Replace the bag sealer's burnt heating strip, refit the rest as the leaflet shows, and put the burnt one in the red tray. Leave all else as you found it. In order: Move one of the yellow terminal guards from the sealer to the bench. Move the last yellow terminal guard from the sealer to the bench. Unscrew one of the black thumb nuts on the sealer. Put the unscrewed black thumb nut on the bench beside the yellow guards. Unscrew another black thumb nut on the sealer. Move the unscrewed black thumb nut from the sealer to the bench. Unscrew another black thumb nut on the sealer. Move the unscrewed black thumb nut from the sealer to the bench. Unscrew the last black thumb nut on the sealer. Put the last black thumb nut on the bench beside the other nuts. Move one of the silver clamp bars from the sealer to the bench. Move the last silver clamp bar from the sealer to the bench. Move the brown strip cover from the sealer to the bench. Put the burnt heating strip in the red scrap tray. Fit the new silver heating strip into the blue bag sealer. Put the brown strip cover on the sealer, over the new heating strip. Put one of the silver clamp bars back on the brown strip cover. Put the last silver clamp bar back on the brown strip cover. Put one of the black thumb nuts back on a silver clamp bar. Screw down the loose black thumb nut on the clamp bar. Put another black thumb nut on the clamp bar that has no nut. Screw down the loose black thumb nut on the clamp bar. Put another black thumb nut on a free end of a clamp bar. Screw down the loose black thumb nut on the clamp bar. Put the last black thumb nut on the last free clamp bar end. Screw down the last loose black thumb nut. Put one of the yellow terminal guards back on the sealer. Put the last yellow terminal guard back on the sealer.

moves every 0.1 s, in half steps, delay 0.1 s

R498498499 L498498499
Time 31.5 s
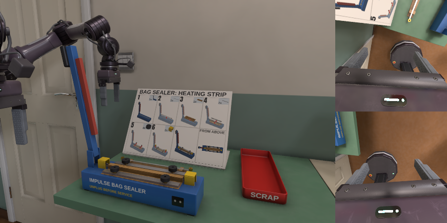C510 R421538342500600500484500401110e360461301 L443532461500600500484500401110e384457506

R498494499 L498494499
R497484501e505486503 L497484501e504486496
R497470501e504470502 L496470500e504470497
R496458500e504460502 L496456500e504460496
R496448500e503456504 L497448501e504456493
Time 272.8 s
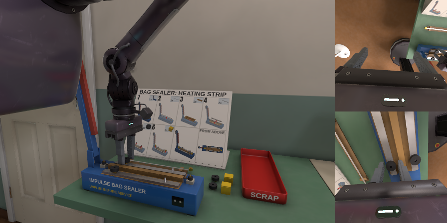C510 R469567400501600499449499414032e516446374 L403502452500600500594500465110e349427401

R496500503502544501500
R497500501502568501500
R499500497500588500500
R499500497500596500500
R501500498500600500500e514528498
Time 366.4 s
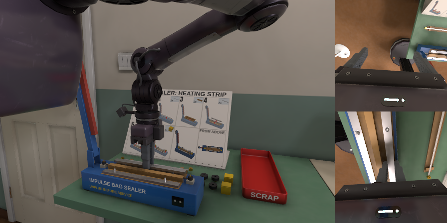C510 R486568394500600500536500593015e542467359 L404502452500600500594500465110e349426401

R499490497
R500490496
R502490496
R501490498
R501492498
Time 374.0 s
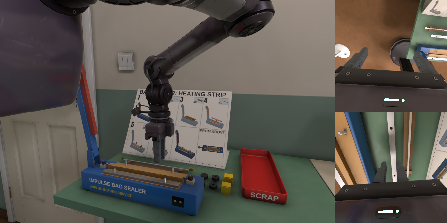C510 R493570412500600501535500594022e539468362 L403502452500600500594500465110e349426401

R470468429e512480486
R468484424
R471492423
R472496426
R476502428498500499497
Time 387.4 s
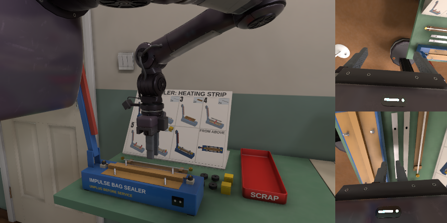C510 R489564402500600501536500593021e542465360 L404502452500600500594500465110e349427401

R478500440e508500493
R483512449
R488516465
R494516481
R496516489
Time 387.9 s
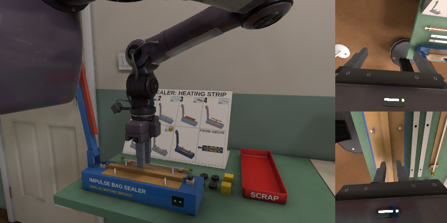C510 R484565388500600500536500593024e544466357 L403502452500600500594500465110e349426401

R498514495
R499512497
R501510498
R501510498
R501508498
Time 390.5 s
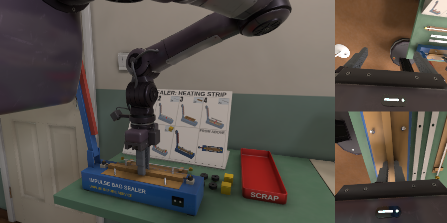C510 R483569387500600500536500593013e543469358 L404502452500600500594500465110e349426401

R499492497
R502490496
R502490496
R501490498
R501490498
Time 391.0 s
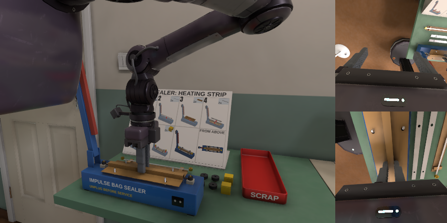C510 R483567387500600501536500593013e544468357 L404502452500600500594500465110e349426401

R501490498
R499490497
R499490497
R501490498
R501490498500502500500
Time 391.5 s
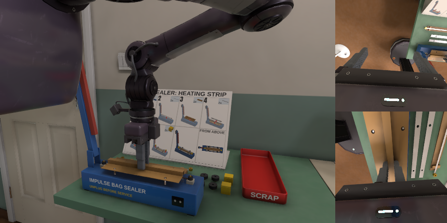C510 R483565387500600501536500593013e544467357 L404502452500600500594500465110e349426401

R500492496
R500492496
R501494498
hold
R501498498
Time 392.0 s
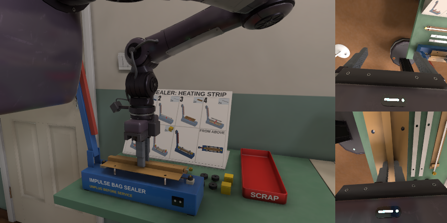C510 R483563387500600500537500593013e544466357 L404502452500600500594500465110e349426401

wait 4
R504496496
R512492493
R523488489500498500500
R535486484
R554490476
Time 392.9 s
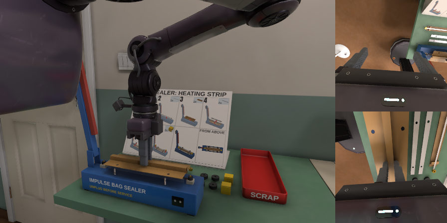C510 R486562386500600500536500593013e546465354 L403502452500600500594500465110e349426401

R571496466498500499500e541490435
R580498464e539490426
R582500465e535496419
R580500464e534502414
R579498466e527502415
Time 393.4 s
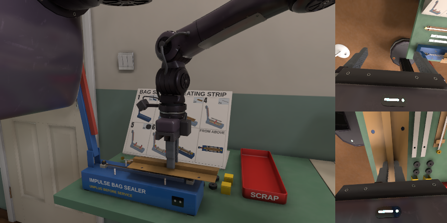C510 R505561378500600500536500593013e557463335 L404502452500600500594500465110e350427401

R579498466501500498500e518502418
R578498465e514506418
R579498466
R580500464
R580500464
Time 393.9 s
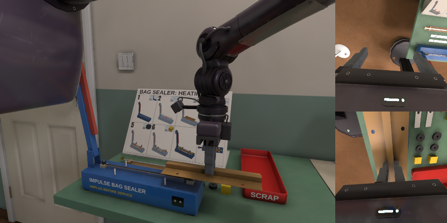C510 R528561369500600500536500593013e562464310 L404502452500600500594500465110e349426401

R577500467
R571504470
R563512473
R548524479
R531534486
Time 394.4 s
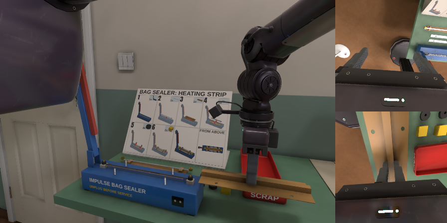C510 R547562361500600500536500593013e561467292 L404502451500600500594500465110e349426401

R515544492
R504548496
R501546498
R498542499
R499538497
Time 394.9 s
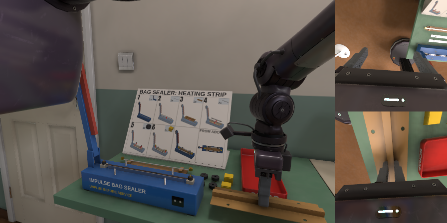C510 R554573358500600500536500593013e561469294 L404502452500600500594500465110e349426401

R498532499
R498522499
R496512498
R499506497
R499500497
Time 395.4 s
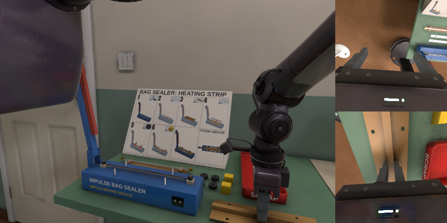C510 R554583358500600500536500593013e562470298 L404502452500600500594500465110e349426401

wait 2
R498498499
hold
R497498501
R496498500
hold
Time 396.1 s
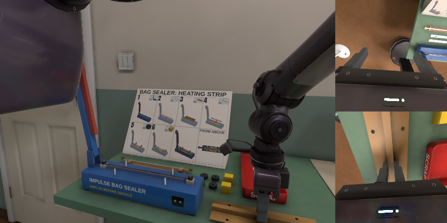C510 R554583359500600500536500593013e562470299 L404502452500600500594500465110e349426401

hold
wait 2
R498500499
R498502499
hold
R500500500
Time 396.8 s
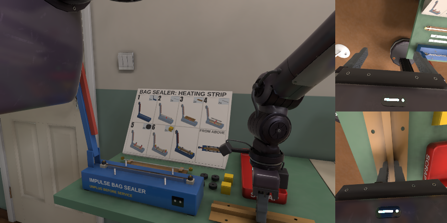C510 R553584359500600500536500593013e562470299 L404502452500600500594500465110e349426401

R500502500
hold
R497500496
R499502497
hold
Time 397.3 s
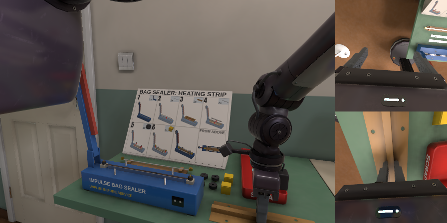C510 R553584359500600500536500593013e562470299 L404502452500600500594500465110e349426401

R498498499
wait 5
R498498499500500500515
R499498497500500500511
hold
hold
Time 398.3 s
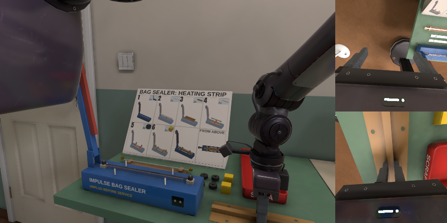C510 R553584359500600500536500593018e562470299 L404502452500600500594500465110e349426401

hold
hold
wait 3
R498494499
R497486501
R497472501
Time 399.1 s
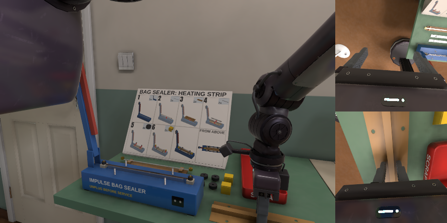C510 R553584359500600500536500593024e562470299 L404502452500600500594500465110e349426401

R495460502
R484448505
R473440509
R468434511
R464436514
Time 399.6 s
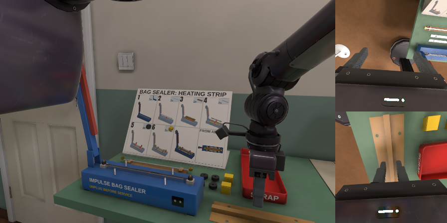C510 R551574360500600500536500593024e561469295 L404502451500600500594500465110e349426401

R450450520
R436466526
R425476530
R421482534e505486572 Le504500502
R422484531
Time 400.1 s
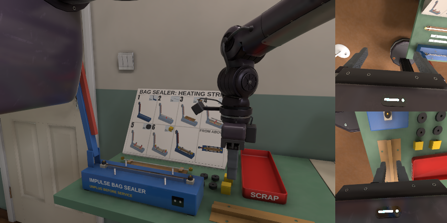C510 R535560367500600500536500593024e562467303 L404502452500600500594500465110e350426401

R426486528
R436496522
R451502518
R468504511
R481502506
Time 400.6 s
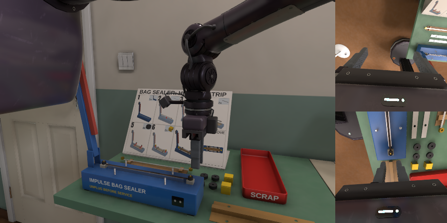C510 R517558374501600500536500593024e561465321 L404502452500600500594500465110e349426401

R492500503
hold
R499500497
hold
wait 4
R501498498
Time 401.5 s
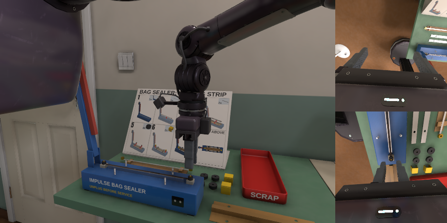C510 R515559375500600500536500593024e561465324 L404502452500600500594500465110e349426401

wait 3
R499500497
R499504497
R499508497502500501503
R499510497
R499510497
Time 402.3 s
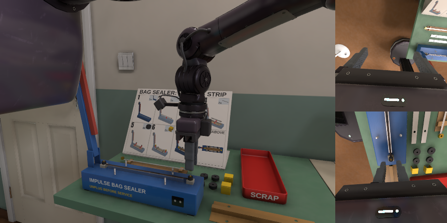C510 R515560375500600501536499593024e561466323 L404502452500600500594500465110e349426401

R498510499
R496510498500500500495
R496510498
R498510499
R499510497500500500505
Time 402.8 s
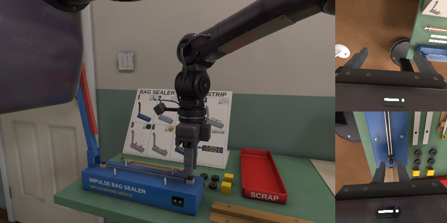C510 R514563375500600501536499593027e561467324 L404502452500600500594500465110e349426401

R499510497
R498508499
R498506499e501496507
R499508497
R500508500
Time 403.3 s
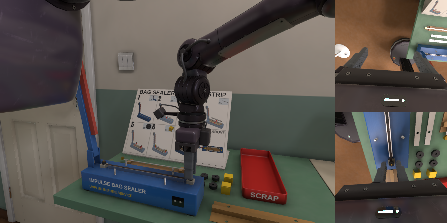C510 R514566375500600500536500593022e560468325 L404502452500600500594500465110e349425401

R499508497
R499506497
R499504497
R499502497
hold
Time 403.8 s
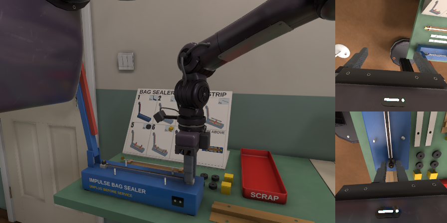C510 R514568375500600501536500593022e560468326 L404502452500600500594500465110e349425401

hold
hold
R501500498500500500478
hold
hold
R498498499
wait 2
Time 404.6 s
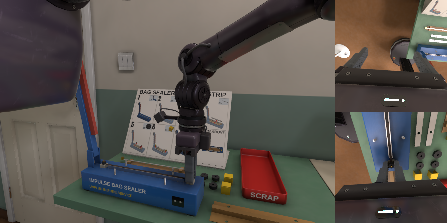C510 R514568375500600500536500593012e560469326 L404502452500600500594500465110e349425401

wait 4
R499498497
hold
R499496497
R499492497
R499490497
R501490498
R501490498
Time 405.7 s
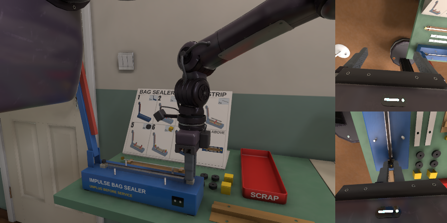C510 R514567375500600500536500593012e560468325 L404502452500600500594500465110e349425401

R498490499
R499492497
R499492497
R499490497
R500490500
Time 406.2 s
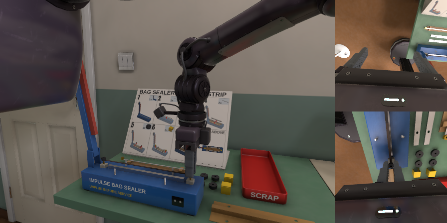C510 R514565375500600500536500593012e560467325 L404502452500600500594500465110e349425401

R500490500
R499490497
R499492497
R499492497
R499490497
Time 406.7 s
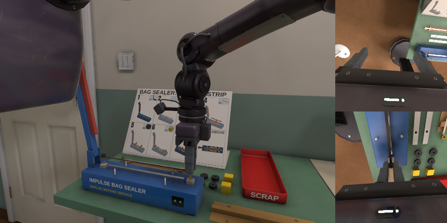C510 R514562375500600500536500593012e561467324 L404502452500600500594500465110e349425401

R499490497
R499492497
R499492497
R498492499
R500494500
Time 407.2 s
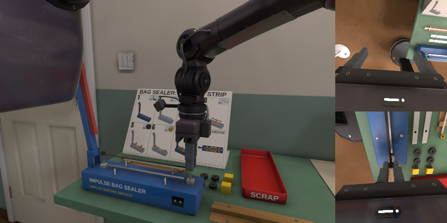C510 R514560375500600500536500593012e561466323 L404502452500600500594500465110e349425401

R501496498
hold
hold
R498498499
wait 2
R508498493
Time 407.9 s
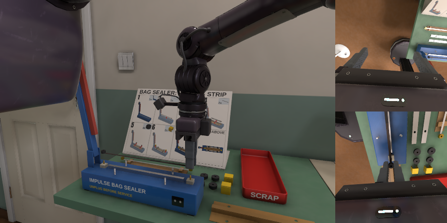C510 R514559375500600500536500593012e561466323 L404502452500600500594500465110e349425401

R519498489
R534498481
R548498475500502500500
R551496474500506500500
R548496475500510500500
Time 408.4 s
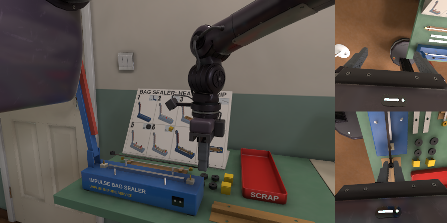C510 R523559371500600500537500593012e562466315 L404502452500600500594500465110e349425401

R542498478500516500500
R535498479500522500500
R532498480500526500500
R533500483500526500500
R531500482500526500500
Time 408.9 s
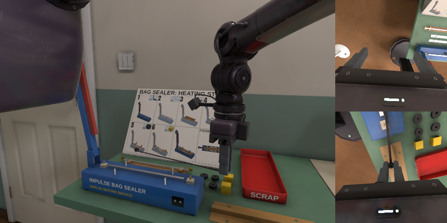C510 R533559366499600500552500585012e562467302 L404502452500600500594500465110e349425401

R531500482500526500500
R531498482500526500500
R532498480500526500500
R532498480500526500500
R531498482500526500500
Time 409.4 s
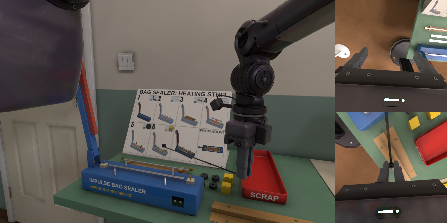C510 R544559361499600500574500568012e561467293 L404502452500600500594500465110e349425401

R528498485499526497500
R521500488499526497500
R515500492500526500500
R509498495502526501500
R505498498500526500500
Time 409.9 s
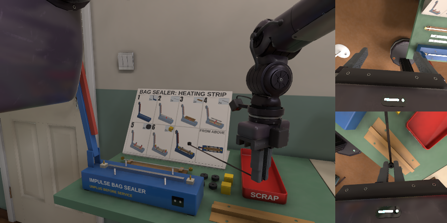C510 R550559358500600500587500549012e560468288 L404502452500600500594500465110e349425401

R505500498500526500500
R505500498500526500500
R505500498500526500500
R505498498500526500500
R506498496500526500500
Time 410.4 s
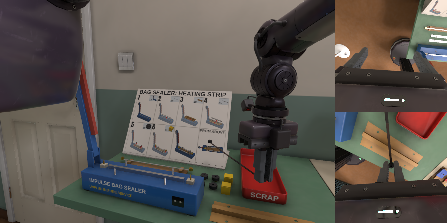C510 R552559357500600500597500525012e560468288 L404502452500600500594500465110e349425401

R506500496500526500500
R505500498501526498500
R505498498501526498500
R504500500500526500500
R509504513500524500500
